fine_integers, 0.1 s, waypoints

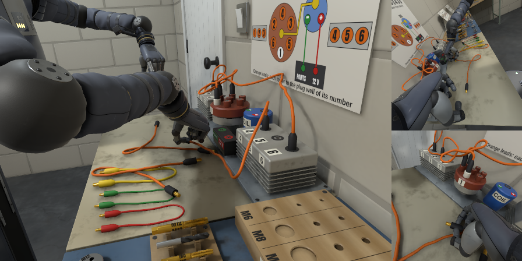R 473 -57 17, -16 29 -94, 93 35 -5, 2, tips 17 34 107, 18 58 108, 7 44 63, -10 41 57, -22 41 51. L 393 243 142, -17 -6 -98, -35 94 0, 15, tips 17 -26 107, 17 -68 108, 7 -43 74, -10 -40 66, -22 -39 60. Base. Camera 372 -721 321, 18 91 -37, 98 -21 -6
47273,-5733,1734,-16193,-23212,-2081,228,1696,3386,10656,1840,5816,10848,666,4412,6316,-958,4129,5657,-2170,4108,5121,39261,24294,14165,5248,-29182,423,1450,1689,-2616,10651,1700,-6819,10819,662,-4315,7414,-1025,-4008,6647,-2158,-3887,5977,0,0,0

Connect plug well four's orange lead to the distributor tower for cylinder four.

47297,-5790,2012,-16247,-23112,-2175,0,2097,5716,9120,2339,3584,9196,666,4512,6216,-1058,4329,5557,-2170,4208,5121,39281,24313,14143,5412,-29191,438,1469,1659,-2599,10662,1696,-6841,10772,664,-4317,7336,-1029,-4014,6645,-2131,-3883,5986,1,-1,-3
